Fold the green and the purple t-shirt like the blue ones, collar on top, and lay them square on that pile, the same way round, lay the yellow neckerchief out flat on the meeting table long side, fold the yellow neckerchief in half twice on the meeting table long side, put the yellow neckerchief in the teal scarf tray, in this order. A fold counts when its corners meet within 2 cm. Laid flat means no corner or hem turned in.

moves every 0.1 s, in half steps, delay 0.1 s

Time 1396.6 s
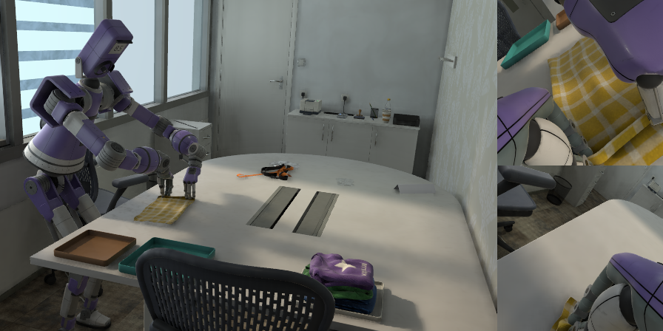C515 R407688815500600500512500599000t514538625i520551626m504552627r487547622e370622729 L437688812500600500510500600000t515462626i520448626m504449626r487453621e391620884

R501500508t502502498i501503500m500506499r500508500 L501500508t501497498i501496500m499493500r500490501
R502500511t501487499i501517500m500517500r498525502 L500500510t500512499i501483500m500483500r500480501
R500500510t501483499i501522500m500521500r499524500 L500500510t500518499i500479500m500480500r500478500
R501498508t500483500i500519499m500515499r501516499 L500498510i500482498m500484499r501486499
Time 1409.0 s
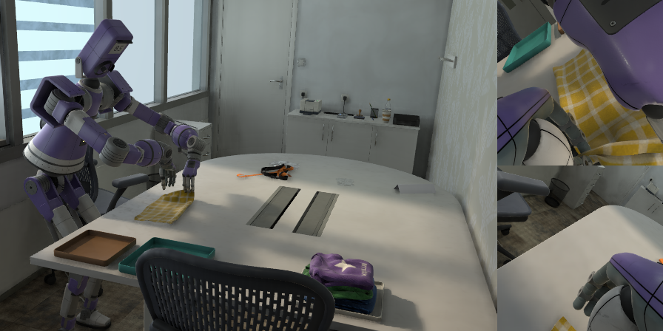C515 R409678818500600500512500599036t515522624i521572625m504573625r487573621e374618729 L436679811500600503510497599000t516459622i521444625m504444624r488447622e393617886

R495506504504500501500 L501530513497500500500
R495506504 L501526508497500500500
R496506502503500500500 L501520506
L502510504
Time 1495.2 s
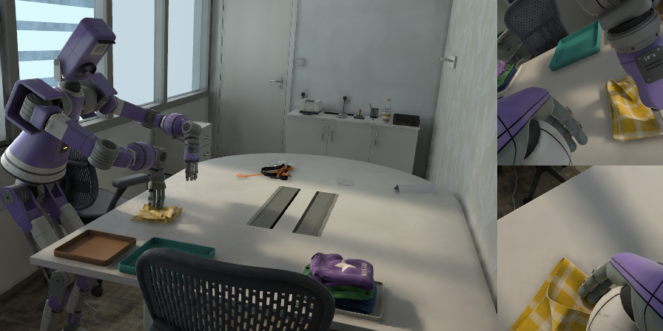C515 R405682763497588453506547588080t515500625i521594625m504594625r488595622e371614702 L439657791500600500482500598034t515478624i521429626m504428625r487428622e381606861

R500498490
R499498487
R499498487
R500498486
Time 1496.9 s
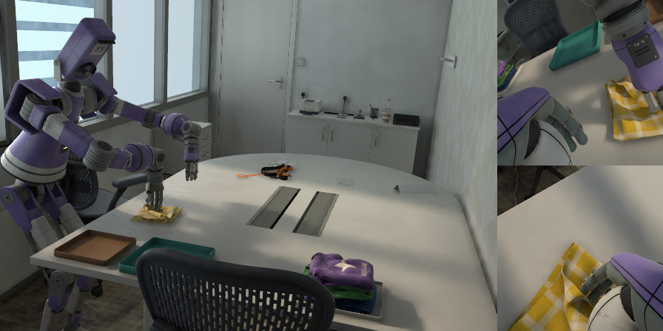C515 R404682755496588453507547588080t515500625i521594625m504594625r488595622e369614695 L439657791500600500482500598034t515478624i521429626m504428625r487428622e381606861

R494502491497508500500
R491500489497512500500
R492500487498514499500
R493500485498514499500
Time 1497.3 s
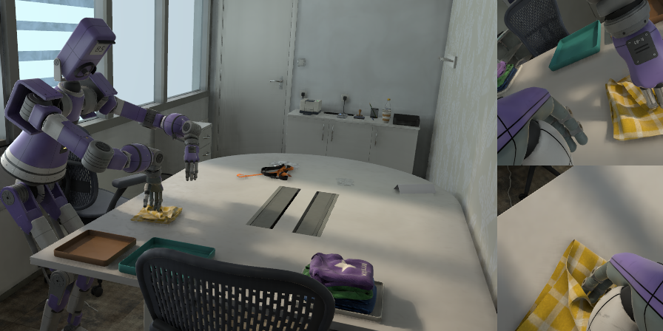C515 R403682753492588453514548587080t515500625i521594625m504594625r488594622e368614693 L439657791500600500482500598034t515478624i521429626m504428625r487428622e381606861

R492500487499512502500e498494489
R491502489499512502500
R491500489497514500500
R490500490497514500500
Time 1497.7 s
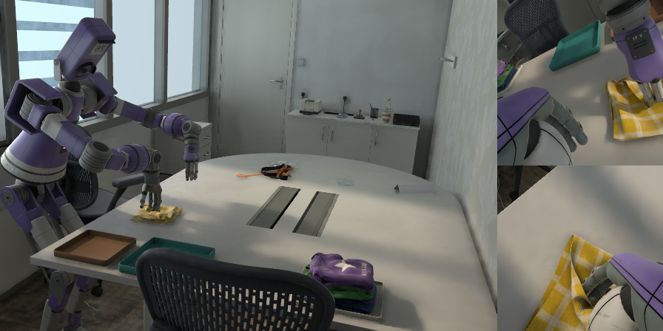C515 R401682750488587453522549585080t515500625i521594625m504594625r488594622e367614690 L439657791500600500482500598034t515478624i521429626m504428625r487428622e381606861

R493500493499512502500
R495500494500508500500
R498500496500504500500
hold
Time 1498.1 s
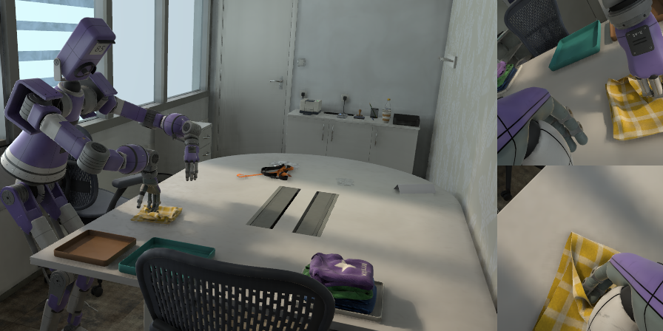C515 R399682749484587453529550582080t515500625i521594625m504594625r488594622e366614688 L439657791500600500482500598034t515478624i521429626m504428625r487428622e381606861

hold
R497500498500504500500
R493500495500506500500
R491500491500510500500
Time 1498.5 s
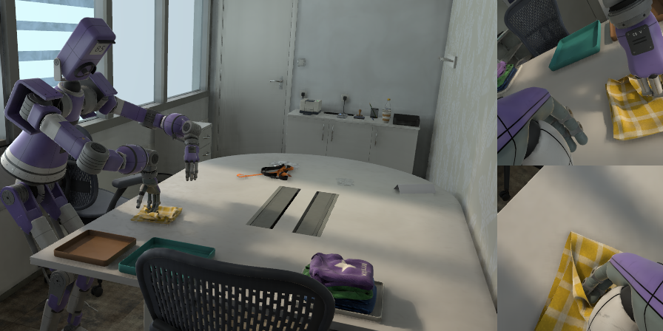C515 R398682748482587453531550581080t515500625i521594625m504594625r488594622e366614687 L439657791500600500482500598034t515478624i521429626m504428625r487428622e381606861

R490500490500512500500
R490500490500514500500
R490500490500514500500
R490500490500514500500
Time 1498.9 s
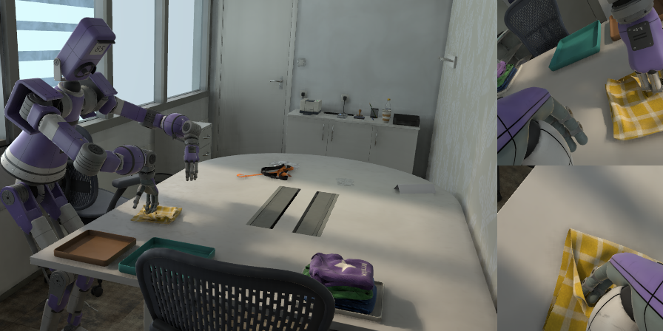C515 R396682746479587455537550578080t515500625i521594625m504594625r488594622e364615685 L439657791500600500482500598034t515478624i521429626m504428625r487428622e381606861

R491500489500514500500
R491500489500514500500
R488502489499512502500
R486502488499512502500
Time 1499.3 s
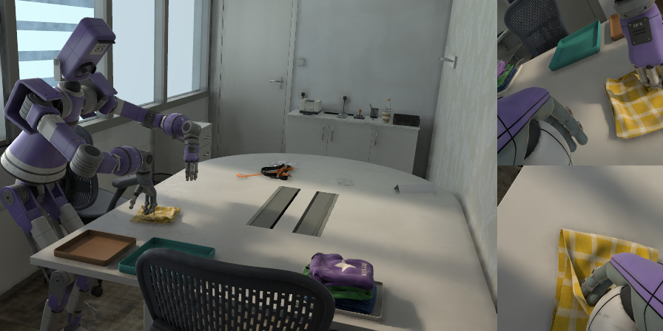C515 R394682744474587458546550574080t515500625i521594625m504594625r488594622e362616682 L439657791500600500482500598034t515478624i521429626m504428625r487428622e381606861

R487502491500512500500
R487500491500512500500
R488500489500510500500
R490500493500510500500
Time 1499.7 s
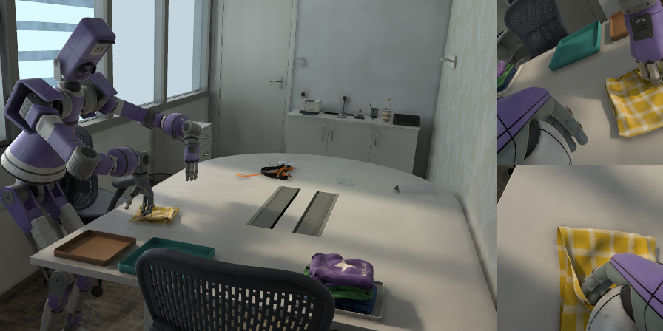C515 R391682742470587460552550570080t515500625i521594625m504594625r488595622e360617679 L439657791500600500482500598034t515478624i521429626m504428625r487428622e381606861

R493500495500508500500
hold
R498502499
hold
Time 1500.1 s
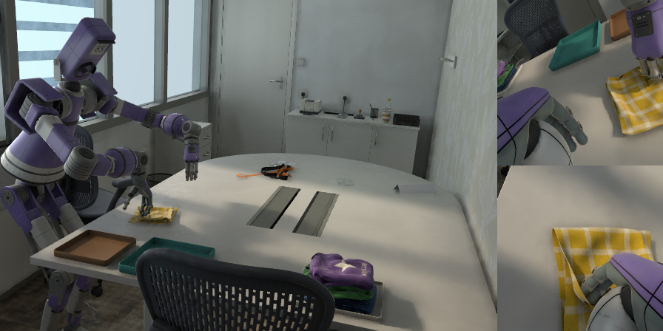C515 R389682741468587462555550567080t515500625i521594625m504594625r488595622e358617677 L439657791500600500482500598034t515478624i521429626m504428625r487428622e381606861

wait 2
R498496496
R496490495501500498500
R496486495504500498500
R497482493505500496500
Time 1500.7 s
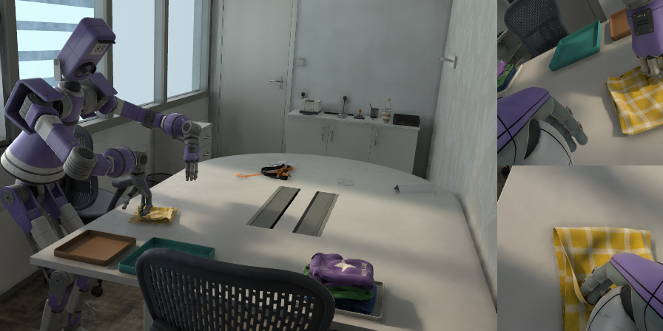C515 R389681740469587462556549567080t515500625i521594625m504594625r488595622e358617676 L439657791500600500482500598034t515478624i521429626m504428625r487428622e381606861

R496482495
R498482499504500498500
R505482503505500496500
R510480510506500495500
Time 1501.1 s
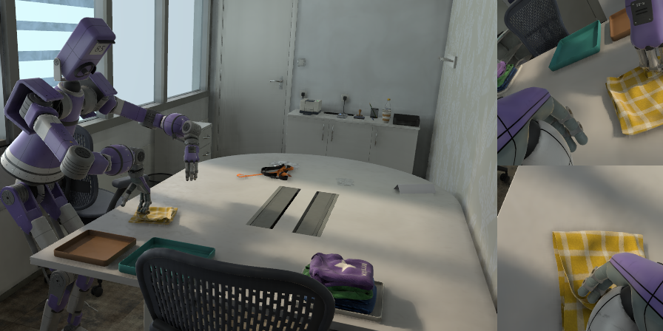C515 R388677740471589465557546569080t515500625i521594625m504594625r488595622e356615673 L439657791500600500482500598034t515478624i521429626m504428625r487428622e381606861

R517480517507500493500e510490503
R523480523506500495500
R523484523505500496500
R519488518505500496500
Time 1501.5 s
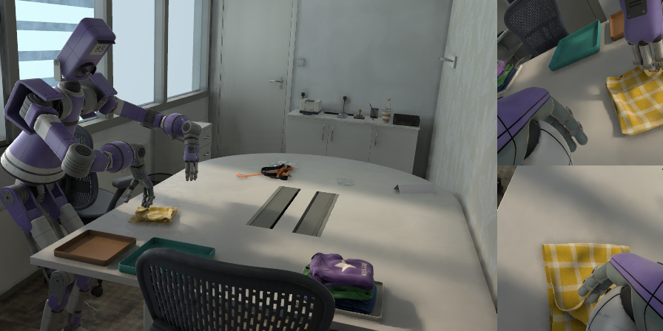C515 R391674742475591469558540570080t515500625i521594625m504594625r488595622e358614674 L439657791500600500482500598034t515478624i521429626m504428625r487428622e381606861

R509494509
R503498502
hold
hold
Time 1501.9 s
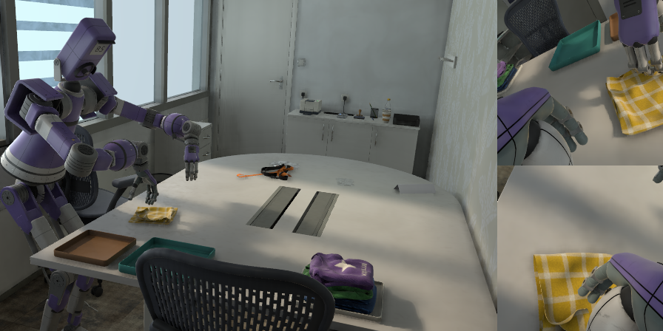C515 R395672746476593471559537571080t515500625i521594625m504594625r488595622e359613675 L439657791500600500482500598034t515478624i521429626m504428625r487428622e381606861

R510510500498500503500
R520520502494502505500
R525526503490502507500
R522530501489502509500
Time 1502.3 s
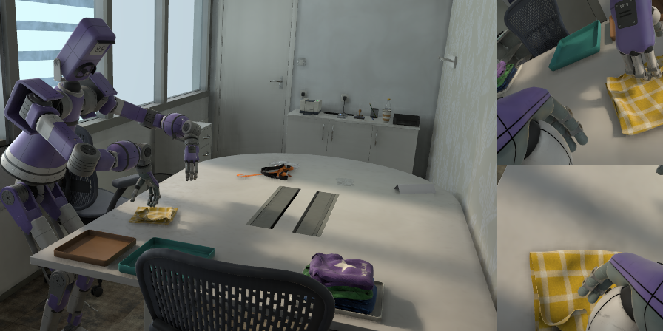C515 R397674746473591468559541570080t515500625i521594625m504594625r488595622e361614678 L439657791500600500482500598034t515478624i521429626m504428625r487428622e381606861

R511530498490502507500
R501526498494502505500
R497518498496500502500
R495512494497500500500
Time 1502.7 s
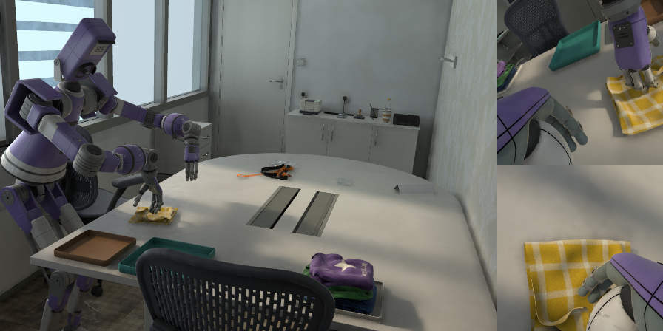C515 R399680745468587463557549566080t515500625i521594625m504594625r488595622e364615683 L439657791500600500482500598034t515478624i521429626m504428625r487428622e381606861

R493506490
R489502487
R486500485
R486500485
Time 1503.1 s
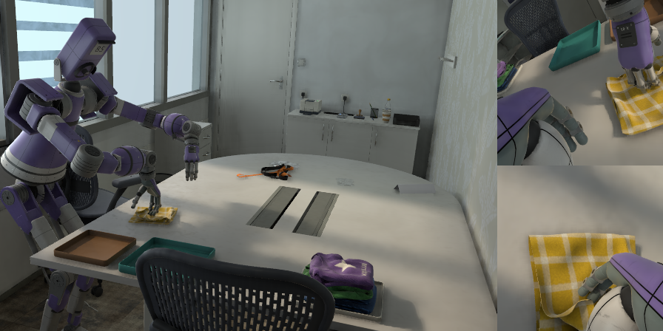C515 R398681744468587462557550566080t515500625i521594625m504594625r488595622e362616682 L439657791500600500482500598034t515478624i521429626m504428625r487428622e381606861

R488500486
R488500486
R488498486499500502500
R489496487
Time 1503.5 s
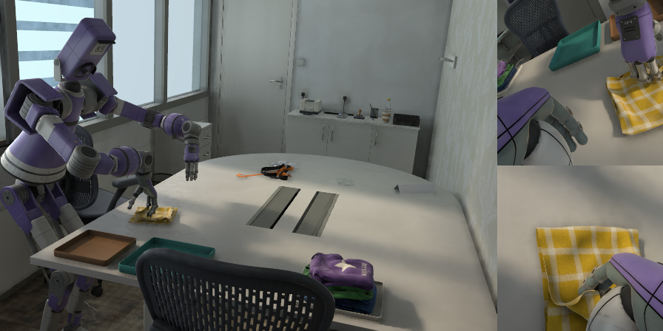C515 R394681740468587462557550566080t515500625i521594625m504594625r488594622e360616678 L439657791500600500482500598034t515478624i521429626m504428625r487428622e381606861

R489494487
R491492489
R491492489
R489492487
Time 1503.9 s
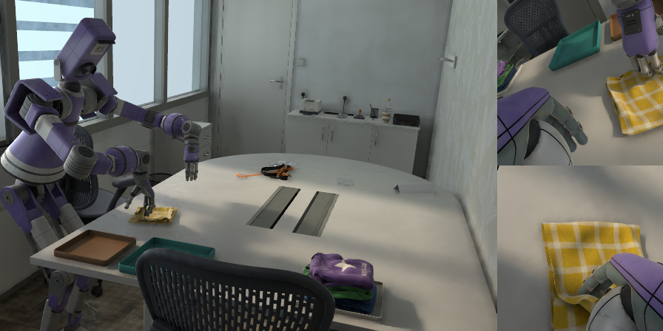C515 R392680738467587462557550566080t515500625i521594625m504594625r488595622e358615676 L439657791500600500482500598034t515478624i521429626m504428625r487428622e381606861

R488496486501500498500
R488498486
R489500485503500500500
R489502487504500498500e488492482
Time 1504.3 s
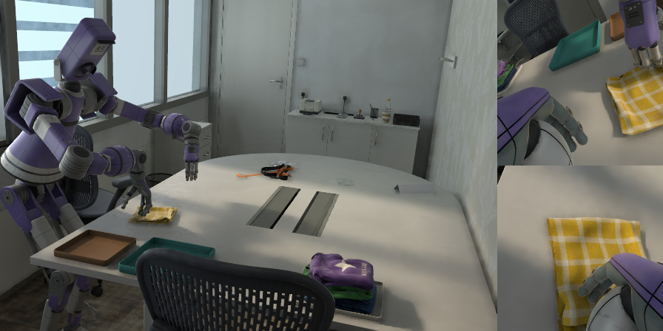C515 R390679735468587463557549566080t515500625i521594625m504594625r488595622e356615672 L439657791500600500482500598034t515478624i521429626m504428625r487428622e381606861

R491502489e490492483
R493500490
hold
hold
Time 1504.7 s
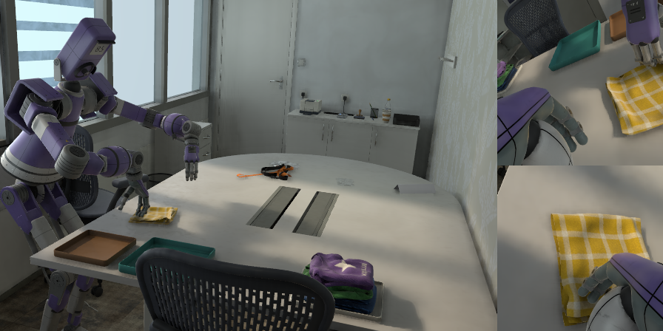C515 R388679732469588464558547567080t515500625i521594625m504594625r488594622e354614669 L439657791500600500482500598034t515478624i521429626m504428625r487428622e381606861

hold
R496500499501502498500
R491500499504508498500
R489500495505512496500
R487502494505514493500
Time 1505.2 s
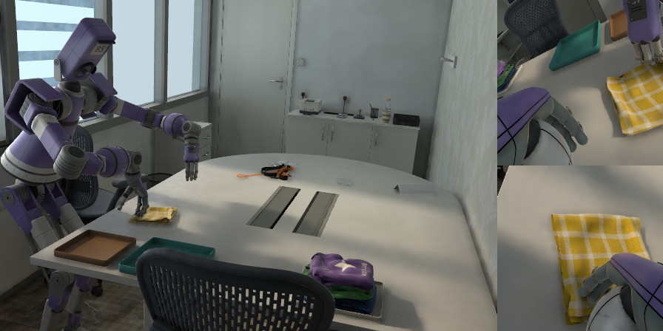C515 R387679732469589466560546566080t515500625i521594625m504594625r488595622e352614668 L439657791500600500482500598034t515478624i521429626m504428625r487428622e381606861

R486504492505516493500
R486506492505516496500
R489506495506516495500
R489508495505516493500
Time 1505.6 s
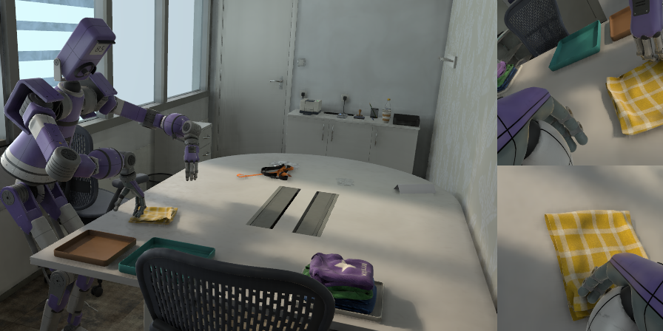C515 R384680731469591472568542561080t515500625i521594625m504594625r488595622e347615664 L439657791500600500482500598034t515478624i521429626m504428625r487428622e381606861

R491508496503512495500
R493510495502508497500
R495512497502504497500
R495514497502504497500
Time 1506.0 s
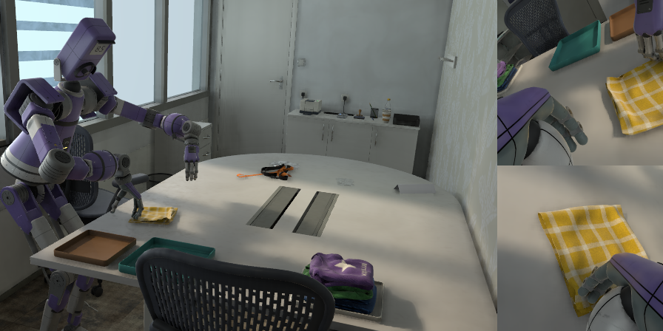C515 R382682730471593478576536554080t515500625i521594625m504594625r488595622e342617662 L439657791500600500482500598034t515478624i521429626m504428625r487428622e381606861

R497512498
R498508499501502498500
R501506498
hold
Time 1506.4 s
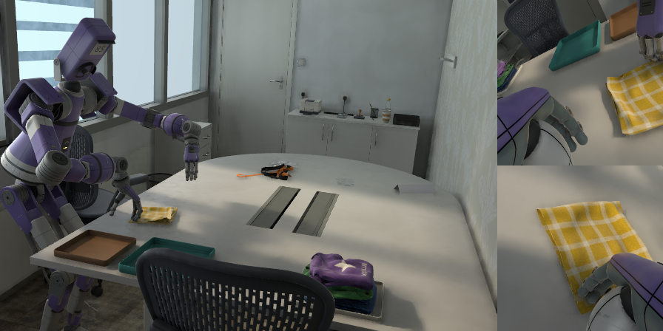C515 R381684730472594480577535553080t515500625i521594625m504594625r488595622e340618661 L439657791500600500482500598034t515478624i521429626m504428625r487428622e381606861

hold
R498502499
L498502496t500503500i500497500m500497500r500497500
L489506477503502500500t500508500i500492500m500492500r500492500
L478514455504504501500t500509500i500492500m500492500r500492500
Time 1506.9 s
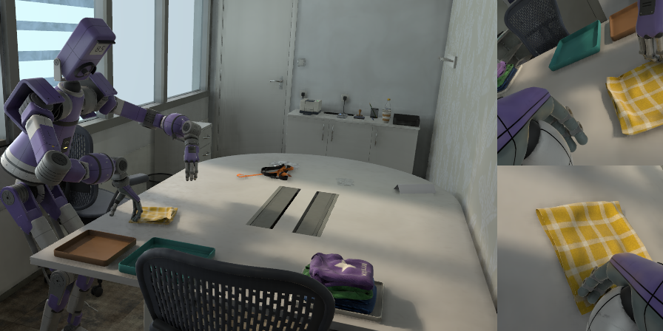C515 R381684730472594481578534553079t515500625i521594625m504594625r488595622e340618661 L439657791500600500482500598035t515478624i521428626m504428625r487427622e381606861

L470520432509506501500
L462526419512506501500e526518460
L463526417512506501500i500499500r500499500e528518454
Rm499501500 L467526422510506503500
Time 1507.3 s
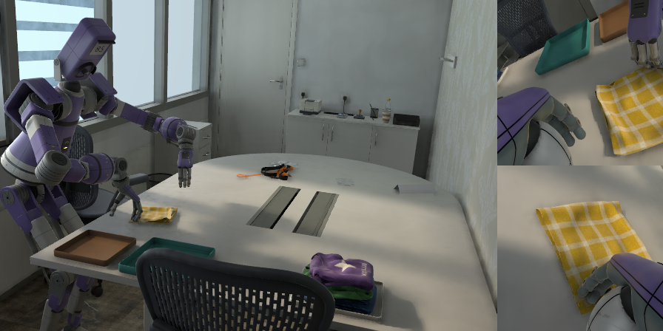C515 R381684730472594481578534553079t515500625i521594625m504594625r488595622e340618661 L433661778499600507486493599052t515487624i521420626m504420625r487419622e385610855

L472526429510508503500
L476530434512508501500
Rm500501500 L481534440510506500500
L485536445507506500500
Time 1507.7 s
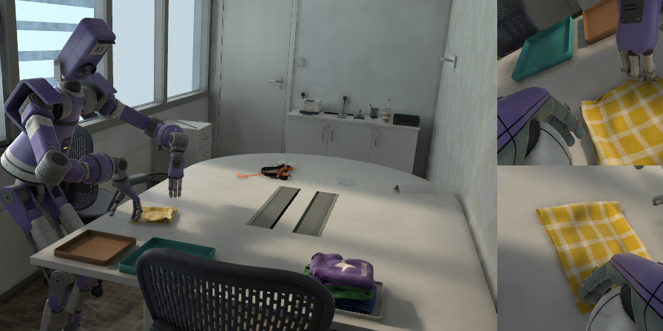C515 R381684730472594481578534553079t515500625i521594625m504594625r488595622e340618661 L426667762499599515491485598052t515487624i521420626m504420625r487419622e390615842

L489536453506506499500
L490538459506506499500
L489536463504506501500
L495528469504504501500
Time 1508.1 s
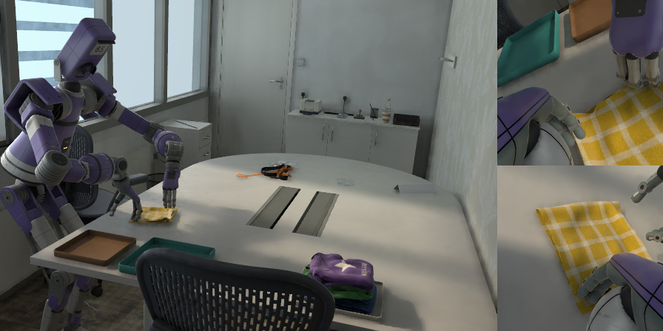C515 R381684730472594481578534553080t515500625i521594625m504594625r488595622e340618661 L423676752499598521496479598052t515487624i521420626m504420625r487419622e392619831

L497518476
L499510480
L500508483
Rm501500500 L499508484
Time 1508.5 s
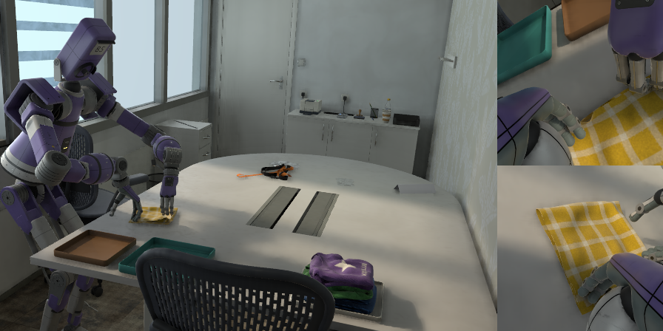C515 R381684730472594481578534553080t515500625i521594625m504594625r488595622e340618661 L422680747499597523497477597052t515487624i521420626m504420625r487419622e393621825

L499508487
L500510490
L500512493
L501514496
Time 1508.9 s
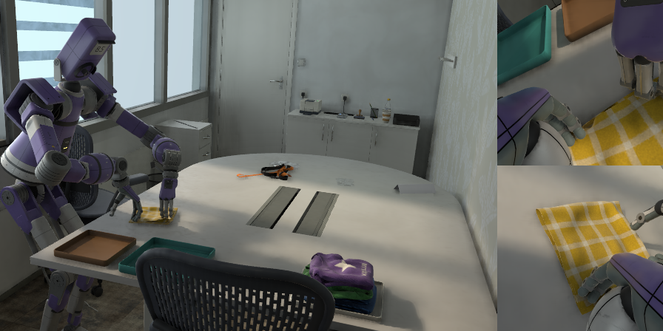C515 R381684730472594481578534553079t515500625i521594625m504594625r488595622e340618661 L422682743499597523497477597052t515487624i521420626m504420625r487419622e393622822

L501516496
Ri500500499 L501514496
Rm499500500 L500512497
L500512500
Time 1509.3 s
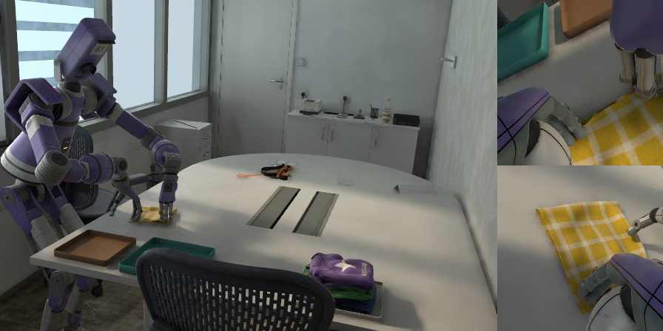C515 R381684730472594481578534553079t515500625i521594625m504594625r488595622e340618661 L422685742499597523497477597052t515487624i521420626m504420625r487419622e392623820

hold
Ri500500501 L500502500
hold
hold
Rm500501500
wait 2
Li499499499
Rm501501501
hold
Li500499500
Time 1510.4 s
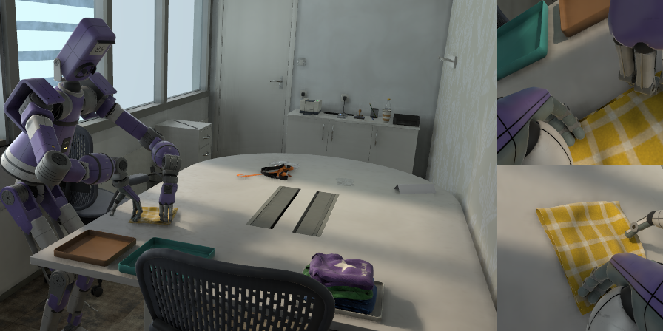C515 R381684730472594481578534553079t515500625i521594625m504594626r488595622e340618661 L422687742499597523497477597052t515487624i520420625m504420625r487419622e392624820

Rm500501500 Li500499501
Lm501499500
hold
hold
Ri500501500
Li501498500
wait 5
Li500499500
hold
Rm500501499
hold
Lm499500500
Ri500501499
hold
Rm500500501
hold
hold
Ri500500501 Li499499500
hold
hold
hold
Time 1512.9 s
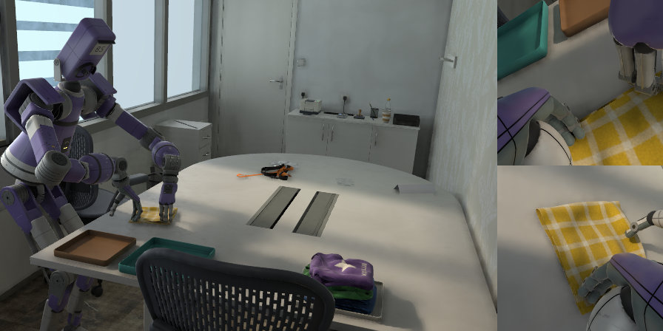C515 R381684730472594481578534553079t515500625i521594626m504594625r488595622e340618661 L422687742499597523497477597053t515487624i521420626m504419625r487419622e392624820

hold
Li501498501
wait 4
Ri501501499 Li500498500
hold
Rm499500500 Li500498499
R500496500 L500496500
R500490500 L500490500
R500480500i499500501 L501482498
R500474500m501500500 L500476500i500501500
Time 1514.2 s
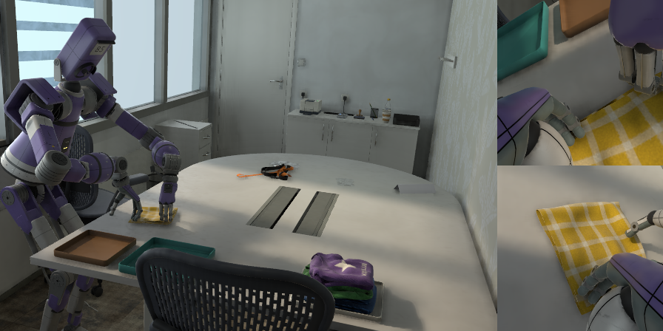C515 R381683730472594480578534553080t515500625i522595625m503594625r488595622e340618661 L422686742499597523497477597054t515487624i521418625m504419625r487419622e392624820

R498474499502500497500 L500472500498498499500
R500476497505500493500i500499500 L500470503494494498500e503486520
R503476495508500489500 L497468518491486499500i500501500
R509474491512500484500 L495466535487482498500
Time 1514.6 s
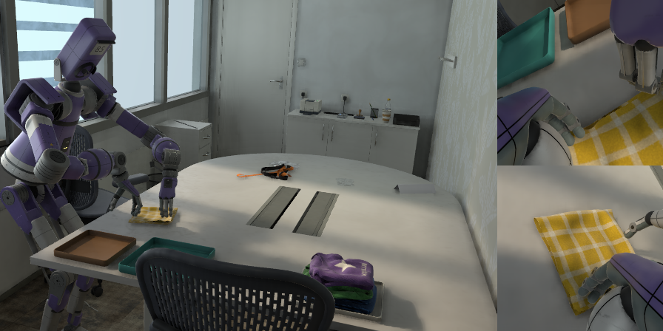C515 R381678729474595482579531553080t515500625i521594626m504594625r488595622e339616659 L422680742500598521495479598053t515487624i521419625m504419625r487419622e393621823

R511474488513500482500 L489468554484480498500
R516476484514500480500 L489466568484478498500
R521478481514500480500 L488466582487480498500
R522478479513500482500 L486466593487480498500
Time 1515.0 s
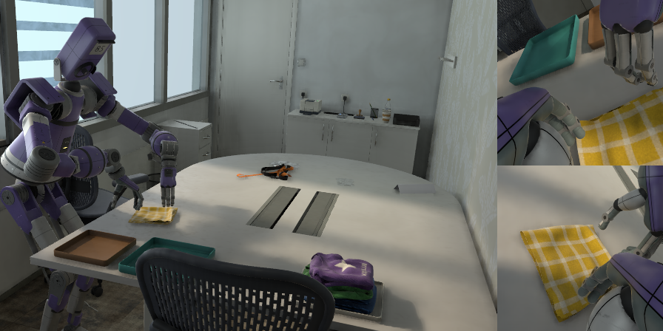C515 R384672727488599491582515556079t515500625i521594626m504594625r488595622e332613653 L420672753499600510480490598053t515487624i521419625m504419625r487419622e388620839

R520482482510500485500 L485470583487482498500
R515488486508500489500 L491478565491488499500
R510494490505500493500 L495490535497494500500
L499498512499498502500
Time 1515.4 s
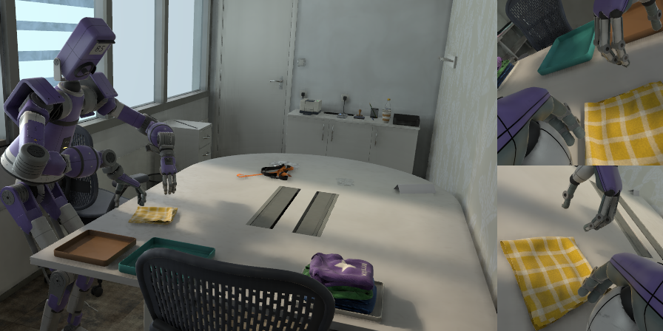C515 R389669724498600498583502556079t515500625i521594626m504594625r488595622e326610649 L418666768501600501468499595053t515487624i521419625m504419625r487419622e378614859

hold
hold
hold
hold
hold
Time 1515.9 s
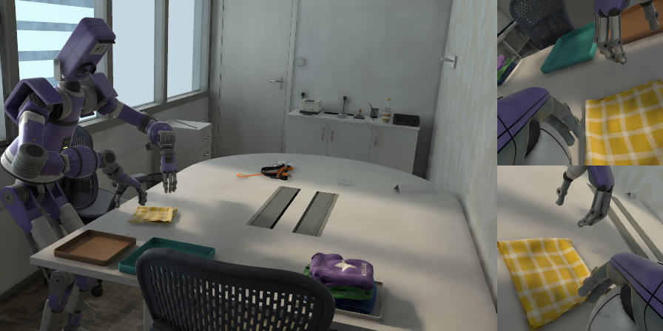C515 R389668723500600500583500556079t515500625i521594626m504594625r488595622e326610649 L418665771500600500467500594053t515487624i521419625m504419625r487419622e377613860

R499502502
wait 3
R501500498
R504500498 L504500498 B498501500
R510500497 L508500496 B496501500
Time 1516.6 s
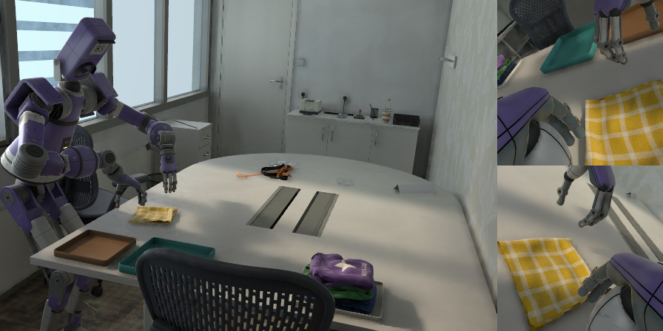C515 R389668723500600500583500556079t515500625i521594626m504594625r488595622e326610649 L418665771500600500467500594053t515487624i521419625m504419625r487419622e378613860

R511500498 L510500497 B494501500
R513500495 L513500495 B493500500
R517500493 L517500493 B491501500
R520500492 L520500492 B489501500
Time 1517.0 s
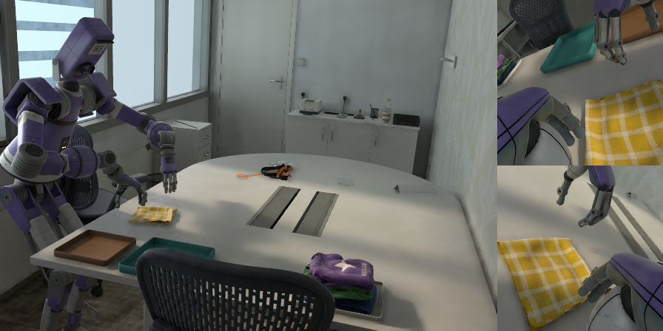C515 R390669723500600500583500556079t515500625i521594626m504594625r488595622e325610650 L418665771500600500467500594053t515487624i521419625m504419625r487419622e377613860

R522498493e514490500 L523498492 B488501500
R524498490 L524498490 B487501500
R528500488 L527500490 B486502500
R527500490 L527500490 B485502500
